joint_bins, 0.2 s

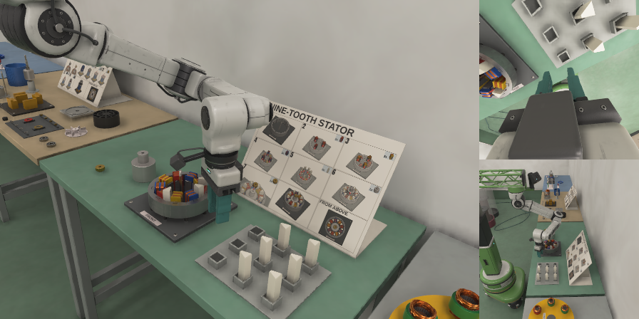R joints -1 65 96 116 -65 -96 -91, 499 -313 140, 0 1 -100, -41 -91 0, 33. Torso joints 565. Base. Camera -2 -755 616, 70 55 -46, 64 -77 5

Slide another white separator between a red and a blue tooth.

157 121 112 101 132 124 91 89 128 128 128 128
